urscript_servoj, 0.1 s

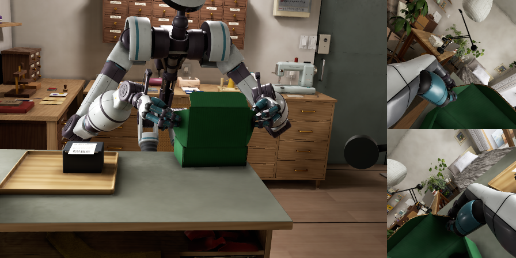R joints 43 32 -13 123 24 -52 98, 760 -156 1028, 53 80 -29, 82 -57 -5, 0, tips 22 46 153, 30 65 155, 6 65 154. L joints 48 36 -21 121 24 -49 104, 771 125 1027, 48 -83 -29, -85 -52 6, 0, tips 22 -47 153, 31 -66 155, 6 -66 154. Torso joints 435. Base. Camera 2173 -510 1361, -93 27 -24, 27 96 6
servoj([0.7449, 0.5606, -0.2275, 2.1543, 0.4137, -0.9090, 1.7146]) # right
rq_move(255) # right
set_thumb([0.022, 0.046, 0.153]) # right
set_index([0.030, 0.065, 0.155]) # right
set_middle([0.006, 0.065, 0.154]) # right
servoj([0.8346, 0.6334, -0.3694, 2.1161, 0.4102, -0.8523, 1.8170]) # left
rq_move(255) # left
set_thumb([0.022, -0.047, 0.153]) # left
set_index([0.031, -0.066, 0.155]) # left
set_middle([0.006, -0.066, 0.154]) # left
set_torso([0.435])
set_base([0.000, 0.000, 0.0000])

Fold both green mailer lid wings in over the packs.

servoj([0.7452, 0.4739, -0.2261, 2.1668, 0.2519, -0.9890, 1.7671]) # right
rq_move(254) # right
set_thumb([0.023, 0.060, 0.148]) # right
set_index([0.029, 0.054, 0.151]) # right
set_middle([0.006, 0.062, 0.152]) # right
servoj([0.8513, 0.5599, -0.3795, 2.1064, 0.3030, -0.9119, 1.8411]) # left
rq_move(254) # left
set_thumb([0.023, -0.063, 0.148]) # left
set_index([0.030, -0.054, 0.151]) # left
set_middle([0.006, -0.063, 0.152]) # left
